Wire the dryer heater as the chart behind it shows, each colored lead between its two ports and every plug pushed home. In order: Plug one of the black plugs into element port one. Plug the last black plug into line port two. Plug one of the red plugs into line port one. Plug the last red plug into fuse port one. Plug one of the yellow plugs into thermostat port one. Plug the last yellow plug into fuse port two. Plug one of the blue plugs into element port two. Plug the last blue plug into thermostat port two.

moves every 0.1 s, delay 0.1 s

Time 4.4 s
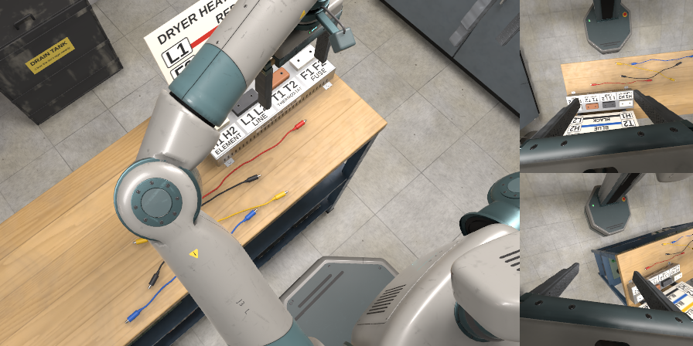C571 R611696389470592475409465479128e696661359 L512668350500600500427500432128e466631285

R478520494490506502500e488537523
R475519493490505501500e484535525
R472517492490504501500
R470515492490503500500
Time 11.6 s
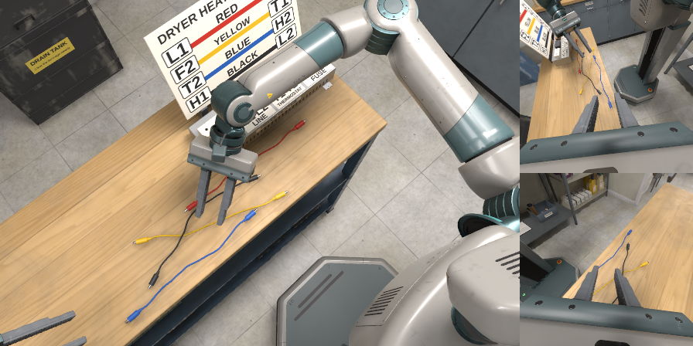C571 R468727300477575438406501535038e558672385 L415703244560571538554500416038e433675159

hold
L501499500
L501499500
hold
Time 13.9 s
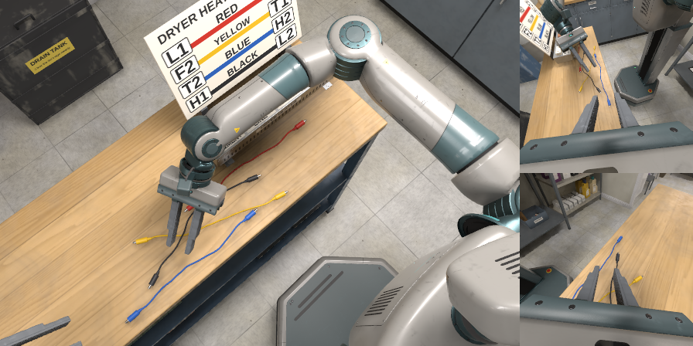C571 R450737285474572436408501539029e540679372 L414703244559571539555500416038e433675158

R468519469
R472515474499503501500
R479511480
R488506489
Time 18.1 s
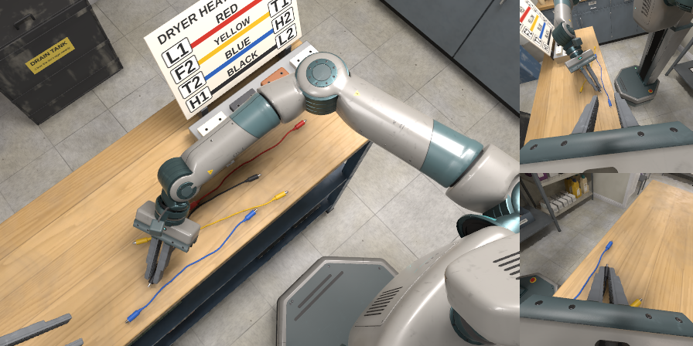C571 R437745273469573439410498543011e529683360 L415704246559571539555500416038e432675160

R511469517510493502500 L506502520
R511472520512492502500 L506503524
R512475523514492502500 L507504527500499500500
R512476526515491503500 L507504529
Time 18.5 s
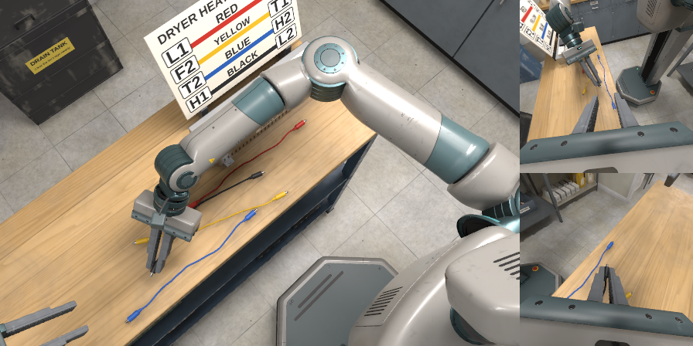C571 R441736280472580446407491534011e531672362 L416705254559571539555500417038e430674163

R513476529517490503500 L508504529
R514477530517489503500e506464499 L508504529500499500500
R513478531518489503500 L508505529500498500500
R512481530518489503500 L508505528
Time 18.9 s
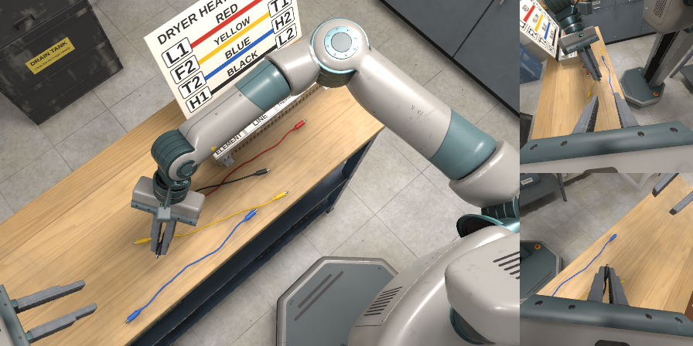C571 R444730288474587457404483522011e534659362 L418706262559571539556500417038e428673168

R512483531519489503500 L508506528
R512485531519489503500 L509507528501498500500
R513486533519488504500 L509507529
R514488533520488504500 L509507529
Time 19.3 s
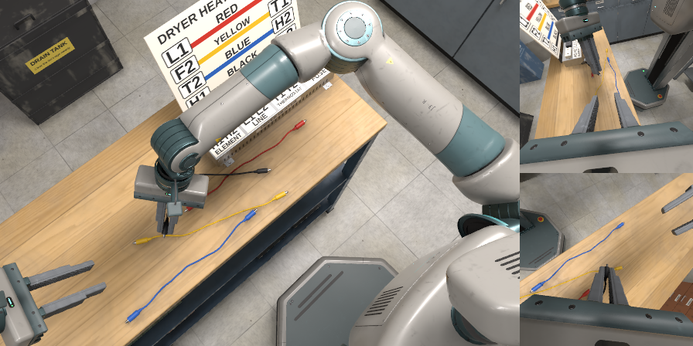C571 R447724298476593473403476506011e536650361 L421709271558571540557499418038e426674173

R514489533520488504500 L509507529500498501500
R513491533520488503500 L510507528
R511493534520488503500 L510508528500498500500
R511495534520488503500 L510508528
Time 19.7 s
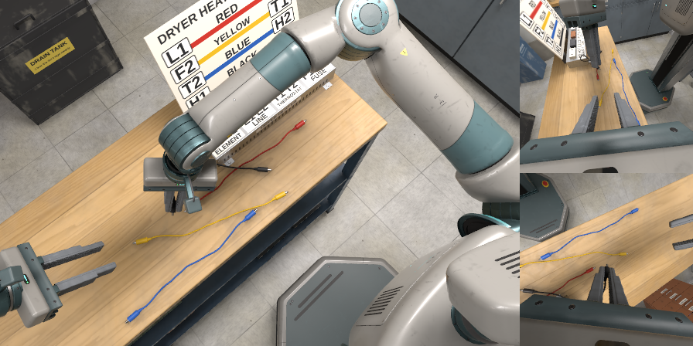C571 R452721311474596493405473484011e540641361 L424712282557571541559500419038e424674179

R511496536520488504500 L509509528500498500500
R512497537520488504500e512480498 L509509529e495499520
R512496538520488504500 L509509529500498501500
R511495538520488504500 L509509528501498501500
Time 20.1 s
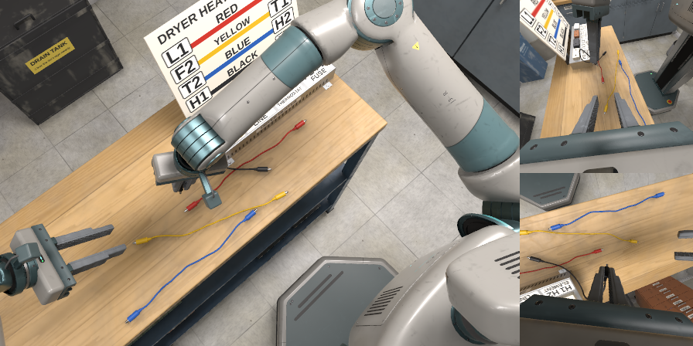C571 R455720321470595509409474467011e545635361 L426715290557571542560499420038e422674185

R511495538520489504500 L509509528501497500500
R510495538520489504500 L510510527
R511497538519489503500 L510511527500498500500
R511497538519489503500 L510511526500498500500
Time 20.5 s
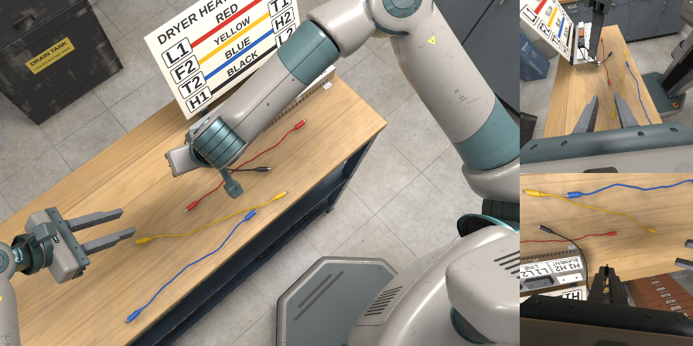C571 R458719334463590525416480450011e549630362 L429719299556570544562500422038e421675191

R512497538518489503500 L510512526
R512497537518490504500 L510512526500498501500
R512496534516490503500 L509511525500498501500
R511497531515491503500 L509511523500498501500e497501520
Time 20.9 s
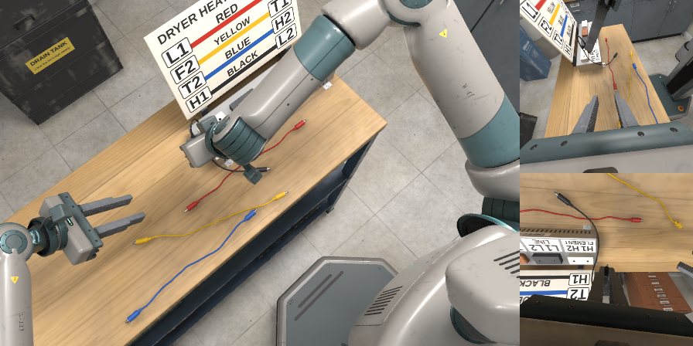C571 R461719346456581538423489437011e555627365 L432723308555571545563500423038e420676197

R510503526513493502500 L509510521501498500500
R509509522511494502500 L508509518
R508517517509495502500 L507508515
R507520514507496502500e498513506 L506505512500499500500
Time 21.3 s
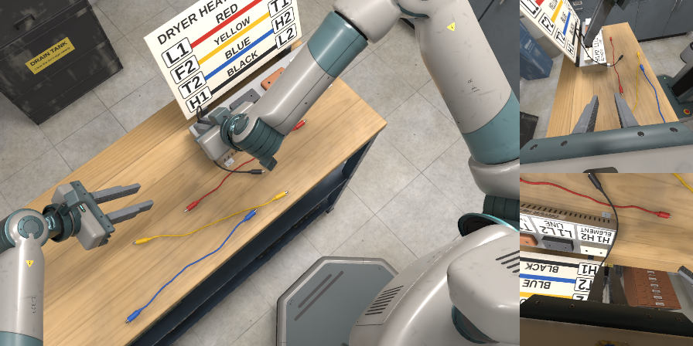C571 R464721356450574546430497429011e557628368 L434727316554570546565500424038e419676202

R505518510505497501500 L505503509
R504513506503498501500 L504502506
hold
R502503501
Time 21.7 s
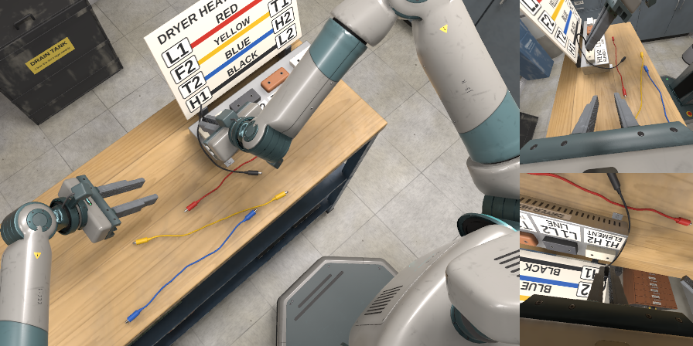C571 R465726358448571548432500427011e556630369 L435728318554571546565500424038e419677204

hold
hold
hold
hold
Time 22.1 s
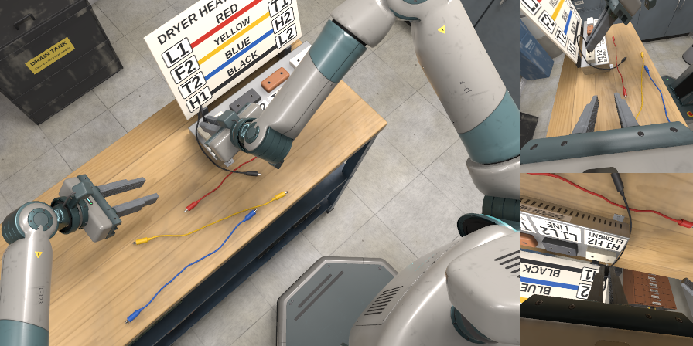C571 R466727358448571548432500427011e556631369 L435728318554571546565500424038e419677204

hold
R501500500
R500502500
R500504500
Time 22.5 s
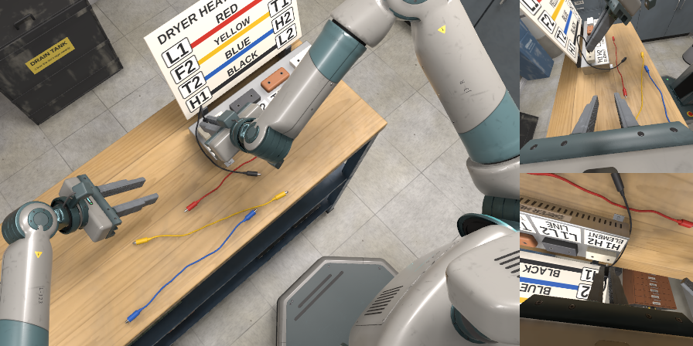C571 R465727358448571548432500427011e556631369 L435728318554571546565500424038e419677204

R499505500
R500505500
R500504500
R501503500
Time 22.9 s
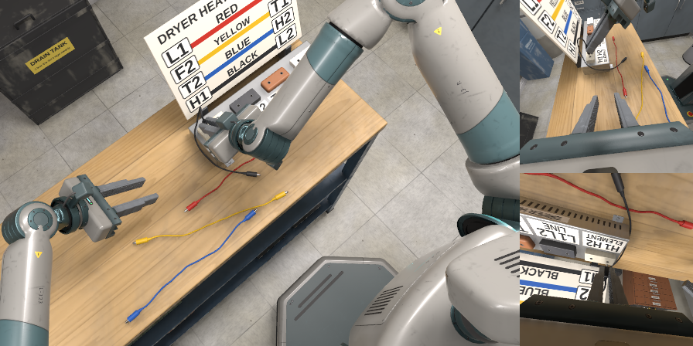C571 R465729358448571548432500427011e555633369 L435728318554571546565500424038e419677204

hold
hold
hold
R501500499
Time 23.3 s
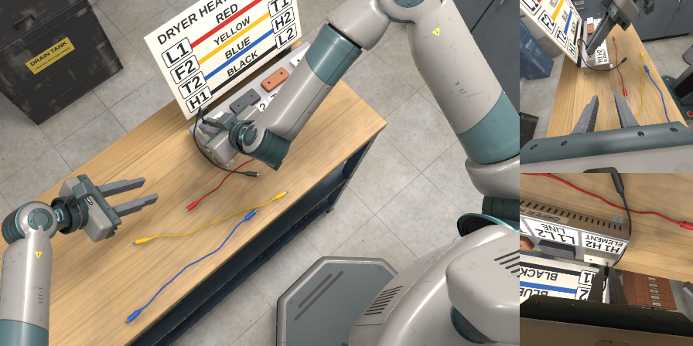C571 R465729358448571548432500427011e555633370 L435728318554571546565500424038e419677204

R501501499
R501502499
R501503500
R502504500
R501504499
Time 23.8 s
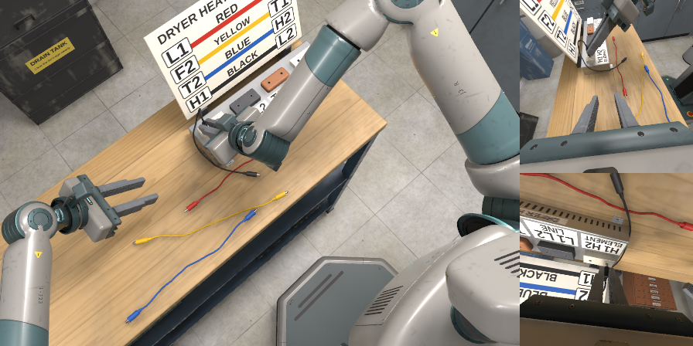C571 R465730358448571548432500427011e554634370 L435728318554571546565500424038e419677204

R501504499
R501504499
hold
hold
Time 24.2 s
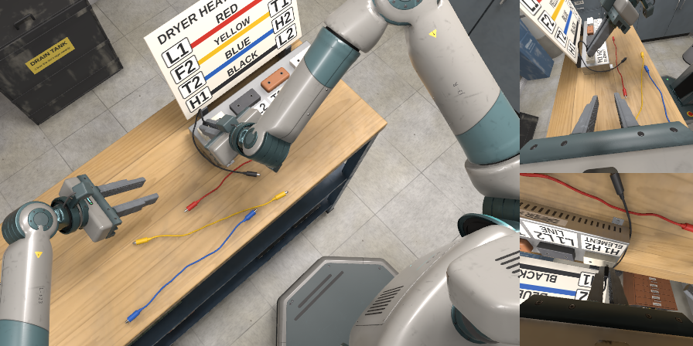C571 R465731358448570549432500427011e554635370 L435728318554571546565500424038e419677204

hold
R501503499
R502504499
R502506499
R502507499
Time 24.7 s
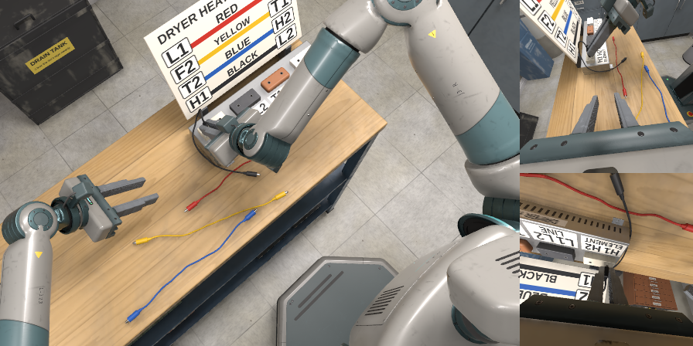C571 R465731358448570549432500427011e554635370 L435728318554571546565500424038e419677204

R502507499
R502508499
hold
R502505499499500499500 L501499500
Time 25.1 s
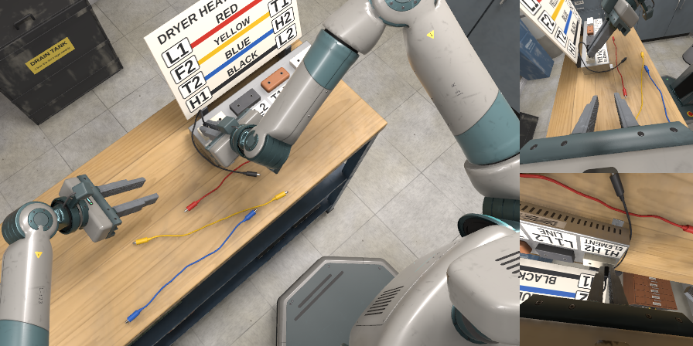C571 R465732358448570549432500427011e553636370 L435728318554571546565500424038e419677204

hold
hold
R501505499
R501506499
R502507499
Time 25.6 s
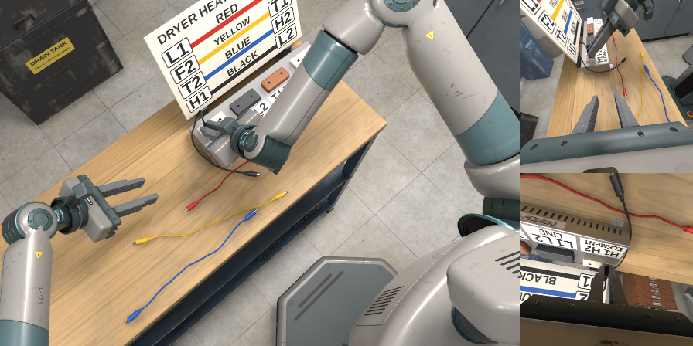C571 R465732358448570549432500427011e553636370 L435728318554571546565500424038e419677204

R502508499
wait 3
R502506499
R501504499
R502502499
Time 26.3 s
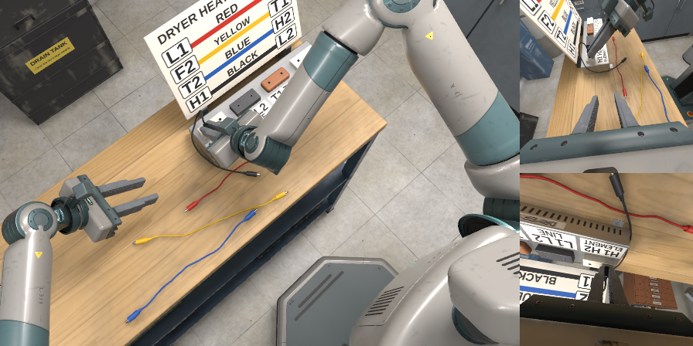C571 R465732358447569549432500427011e553636370 L435728318554571546565500424038e419677204

R502499499
R502497499
R502496499
R502495499
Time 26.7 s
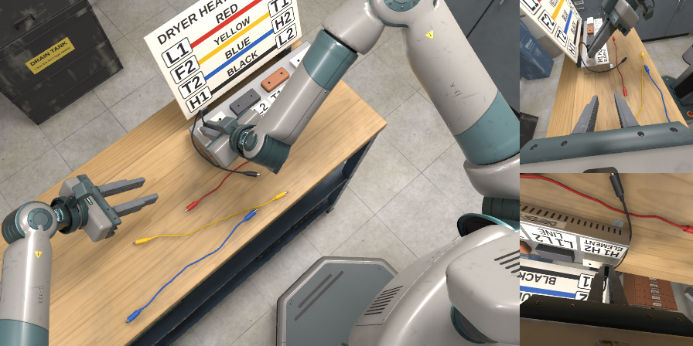C571 R465732358448571548432500427011e553635370 L435728318554571546565500424038e419677204

hold
hold
R502497498500500501517
R502498498
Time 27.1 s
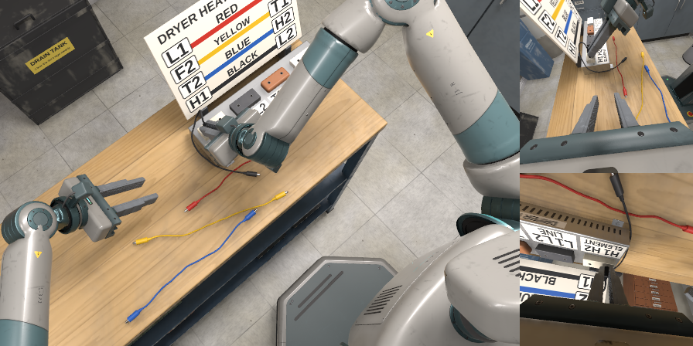C571 R465732358449571548432500427011e554635370 L435728318554571546565500424038e419677204

R502499499
R501500500500500500500
R502499500
R503496498
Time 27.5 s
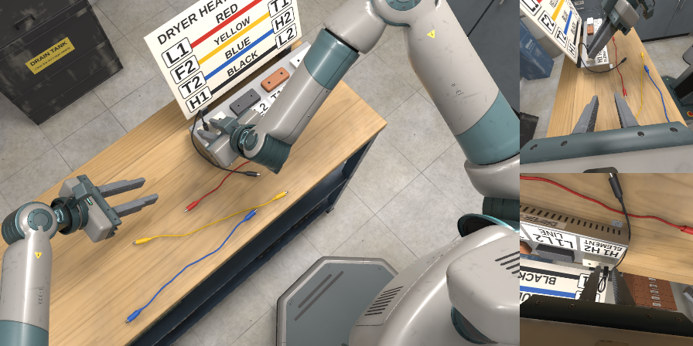C571 R465732358448571548432500427028e554635370 L435728318554571546565500424038e419677204

R507490494
R512485490
R517479486e508481494
R522476485499500500500 L501499500500500500497
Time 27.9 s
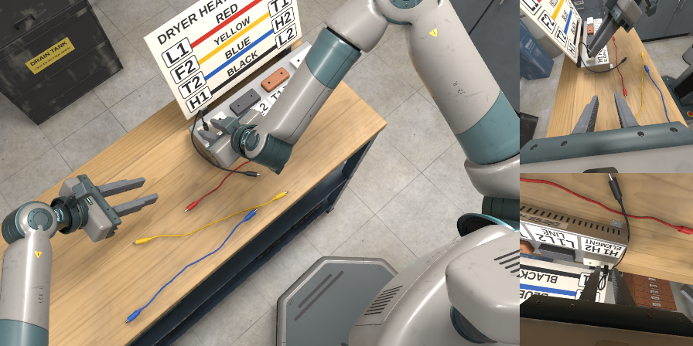C571 R468728355448571548432500427028e555632369 L435728318554571546565500424038e419677204

R529474487496503500500 L501498500
R535476492491506501500 L502498500500500501496
R538480498486509501500 L503496500500501501500
R538485504482511501500 L504495501500502501497
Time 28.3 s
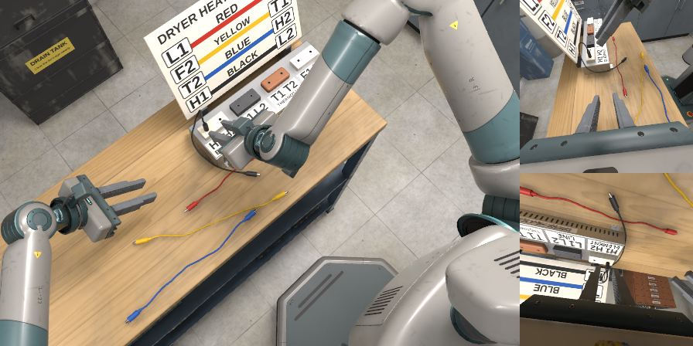C571 R476721352449573546429495429028e564625371 L435728318554571546565500424031e419677204

R535488509480512501500 L505493501500503501500
R532491512479513501500e548503526 L506492501499504501500
R529493513479513502500 L508490501499505501500
R528494514479514502500 L510488502499506501500
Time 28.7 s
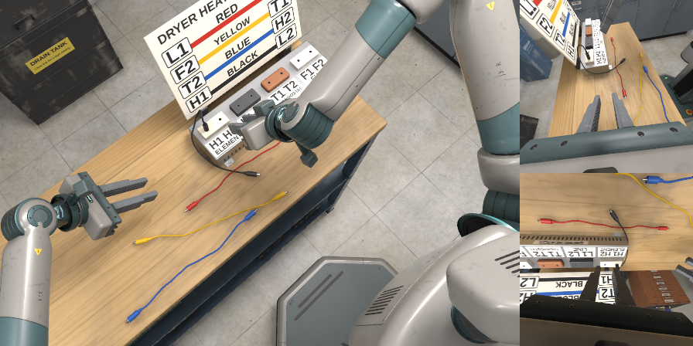C571 R487718355454581535421480443028e580625379 L436726318555571544563500422028e419676206

R527496515479514502500 L512487503500507502500
R526496516478513502500 L514486503499508502503
R525496516478513502500 L514486503499508502500
R525496516479513502500e546519517 L514487503499508502496
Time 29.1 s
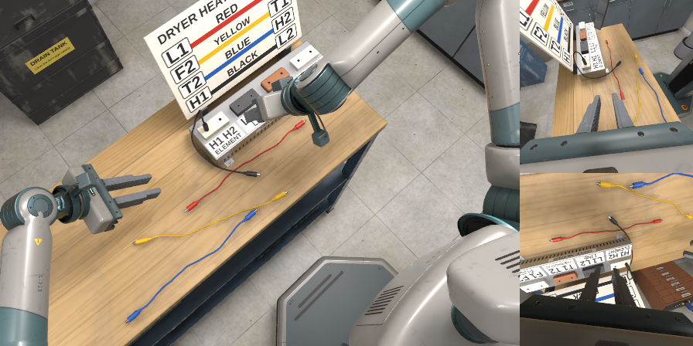C571 R497716360456588520413464465028e597630387 L440722319557573538555501417031e419674210

R524497517479513501500 L515488504499508502500e501490517
R523498518479513501500 L515489503499508502500
R522498518479513502500 L516490503499508502500
R522499519479514502500 L517492504499508502500
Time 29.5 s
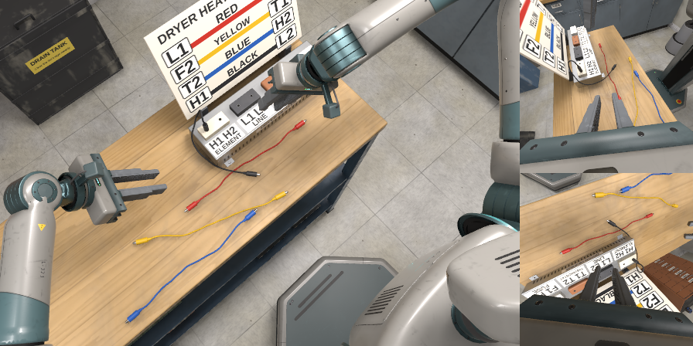C571 R503715365457590507411458485028e612637391 L444719320558574533548501413027e419671215

R522499519479513502500 L517494504500508502500
R522499519479513502500 L518495504500509502500
R522500518479513502500e537526506 L518496505499509502500
R522501518479513502500 L519497506499508502500
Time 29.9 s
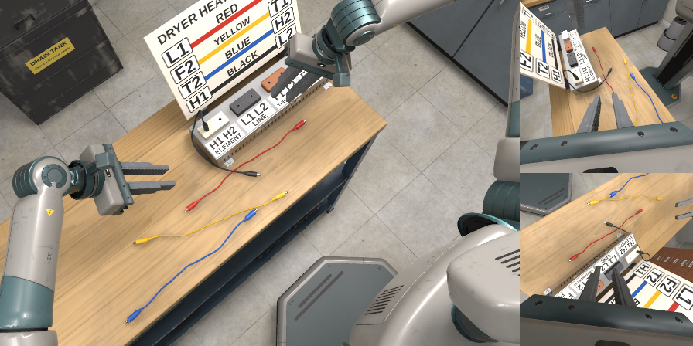C571 R511715372454588490412455512028e626646394 L450717322559576526539501408027e419669220

R521502518479513501500 L520499506499508502500
R521502520479513501500 L520501505499508502500
R520502520479514502500 L521502506500508502500
R521503521479514502500 L521503506500507502500
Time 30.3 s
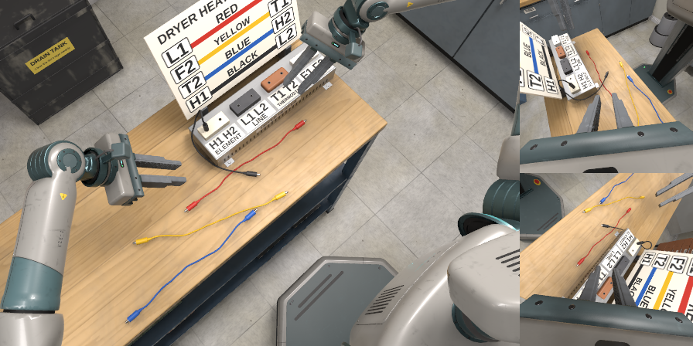C571 R517716378450584478415459533028e637655395 L456717324560578520531501405027e420668226

R520505522479514502500 L521503506500507501500
R520506522479513502500 L521504506499507501500
R519507522479513502500e521522498 L521505506499507501500
R519508522479513502500 L521506507499507502500
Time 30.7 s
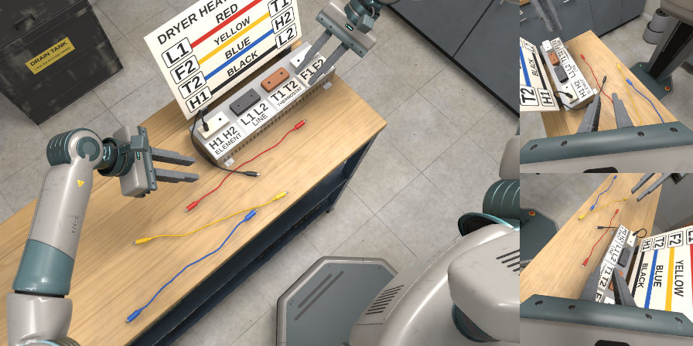C571 R524718386443575465424469557028e647664394 L464718327560579514522501402027e421668232

R518508522479513502500 L521507506500506502500
R517509521479513502500 L522507506500506502500
R515509520481512502500 L521508506500506501500e505500519
R514510518483511501500 L521508506500506501500
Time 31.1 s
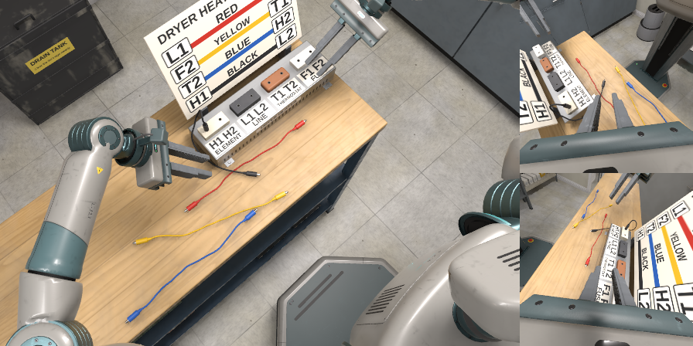C571 R530721394436564458435483574028e653670393 L471721329559580510515501401027e422668238

R512509516485510501500 L521509506500505501500
R511507514487509501500 L521509506499505501500
R509506512489507501500 L521511506499505501500
R507505509491505501500e501504500 L520512506499505501500
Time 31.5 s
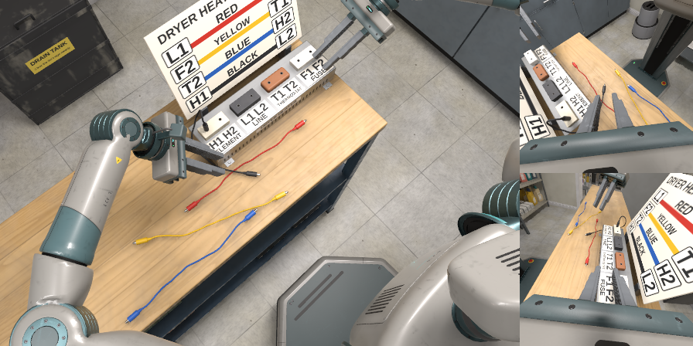C571 R534724399431557455442494581028e657675391 L477724331559581506510500400027e424669244

R505504506494504500500 L518512506500504501500
R503502503496503500500 L517511505500504501500
L515511504
L513509503500503501500
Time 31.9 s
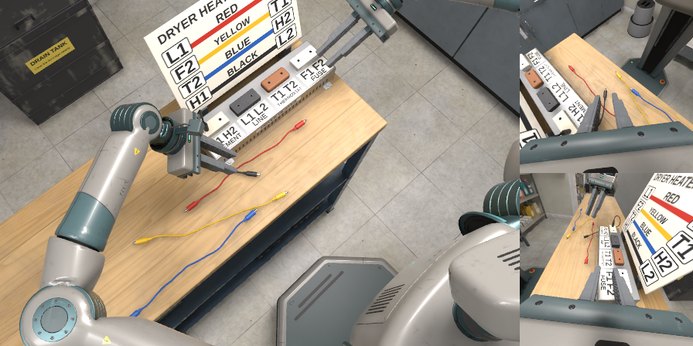C571 R535726401429553454446500584028e657676391 L483728334558581502505500400027e426670249

L510507503
R500499499 L508505502
L505503501500501500500
L504502500
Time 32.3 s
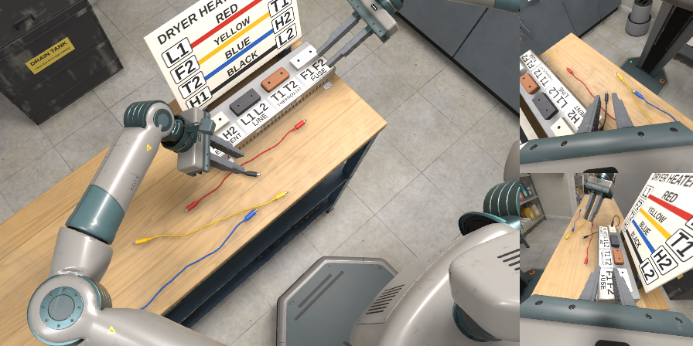C571 R535726401429553454446500584028e657676391 L486731335557582501502499400027e427671252

hold
hold
hold
hold
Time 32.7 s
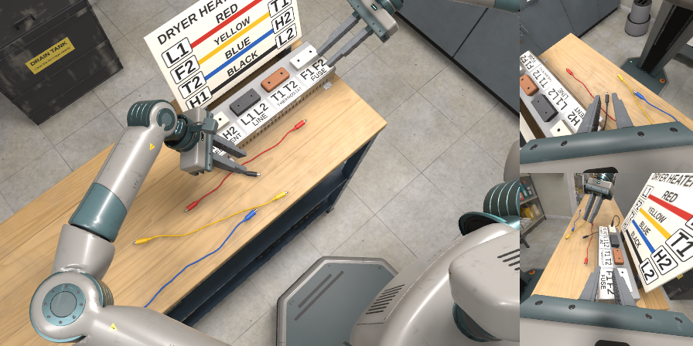C571 R535726401429553454446500584028e657676391 L487731335557582501502499400027e427671252

hold
hold
R499499497 L499499497
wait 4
L501502498501500499500
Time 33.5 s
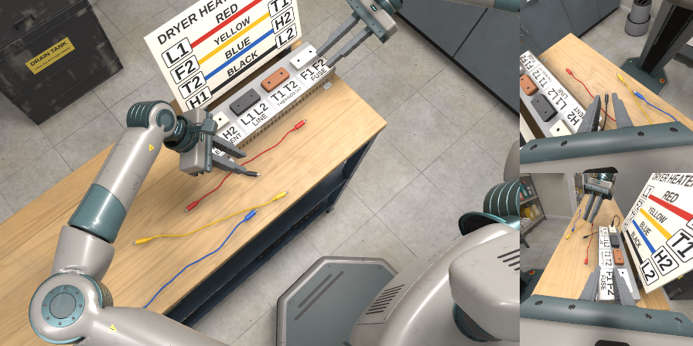C571 R535726401429553454446500584028e657676391 L487731335557582501502499400027e427671252

L502504499501501497500
L504509499501501494500
L505513500500502492500
L506517500500502491500
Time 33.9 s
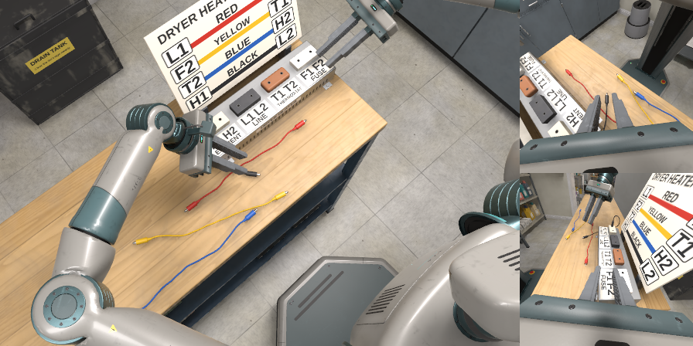C571 R535726401429553454446500584028e657676391 L488734335562579500501500400027e426675252

L507519500500503491500
L507522500501502492500
L507525500501502493500
L506527499
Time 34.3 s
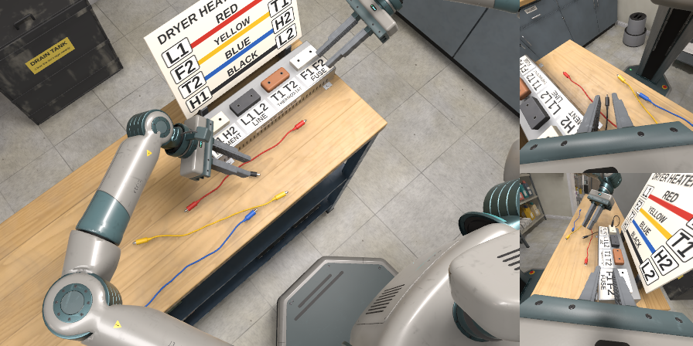C571 R535726401429553454446500584028e657676391 L490741335569573499498500400027e427684253

L505527499500500497500
L503523499500500499500e502513503
L502517499
L500509499
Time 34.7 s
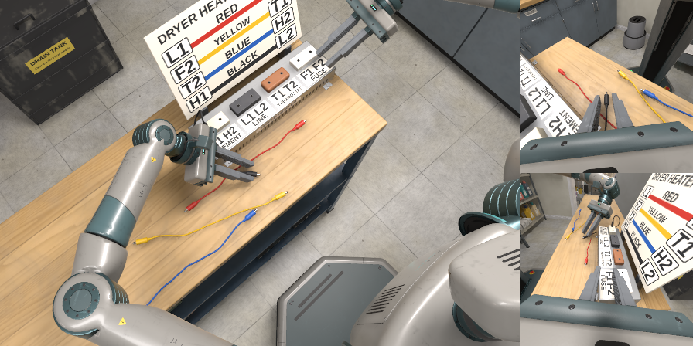C571 R535726401429553454446500584028e657676391 L491749336571571498498500400027e427689254

hold
R500498498 L500501498
hold
hold
hold
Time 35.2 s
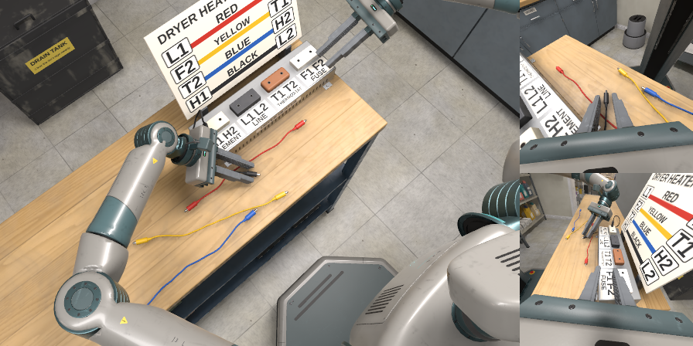C571 R535726401429553454446500584028e657676391 L491750336571571498498500400027e427690254

L501500499
L502500499500500500473
L503500499
hold
hold
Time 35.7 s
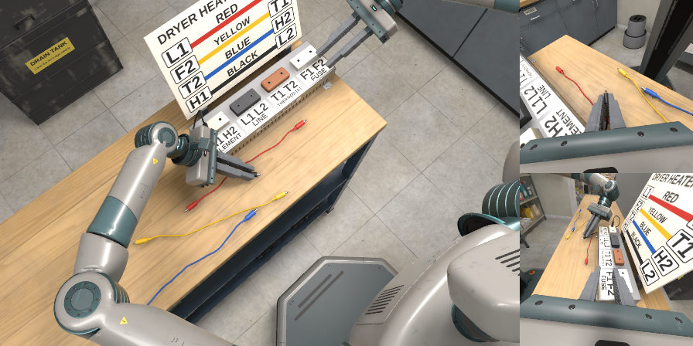C571 R535726401429553454446500584028e657676391 L492750336570571498498500400011e427690254

L501500498
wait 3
L501497498
L500493499501501501500
L499485499502502503500
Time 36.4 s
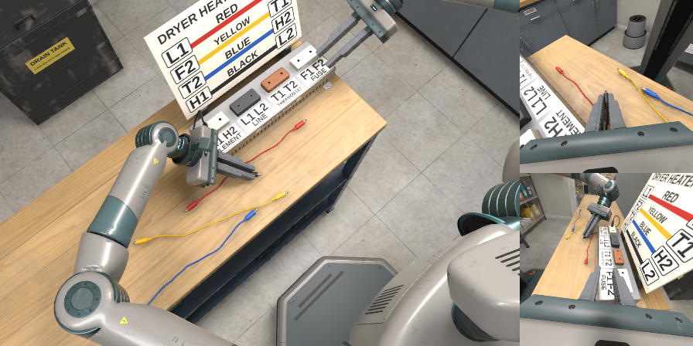C571 R535726401429553454446500584028e657676391 L492750335570571498497500400010e427689254

L498476500503503505500
L498467500504504507500
L497459500506505509500
L496453502507507512500e503458505
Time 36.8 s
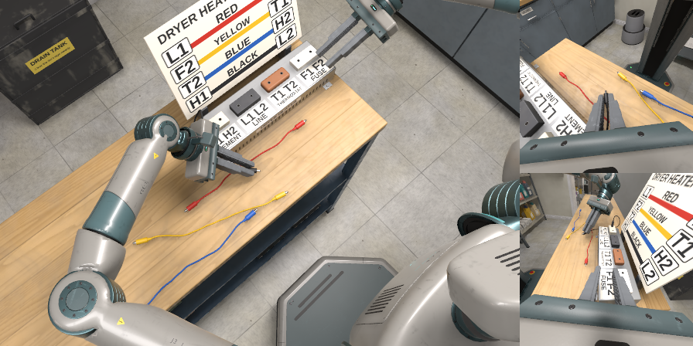C571 R535726401429553454446500584028e657676391 L491741336565576499493504400010e427682254

L494448504509509515500
L494446506509510516500
L495447507510510517500
L496448509510510517500
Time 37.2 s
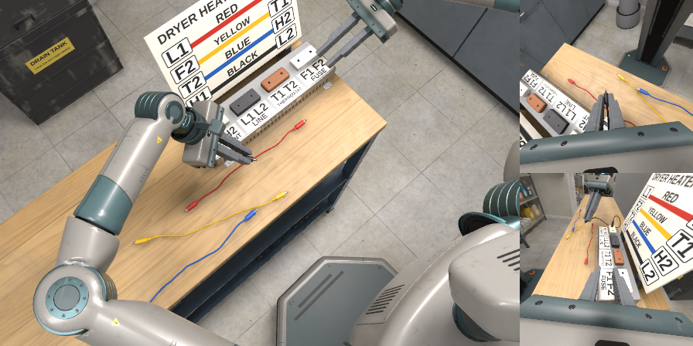C571 R535726401429553454446500584028e657676391 L489722338549587502480513403010e429666256

L497449510510510518500e515452509
L497451512511510519500
L497454514511510519500
L497460516511510519500
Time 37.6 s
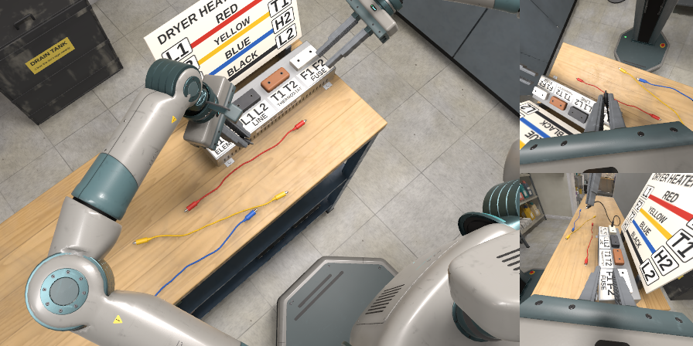C571 R535726401429553454446500584028e657676391 L488708342533594507467519407010e434651258

L496467518511511519500
L497477519511511520500
L498485521512511520500
L499493525512511520500
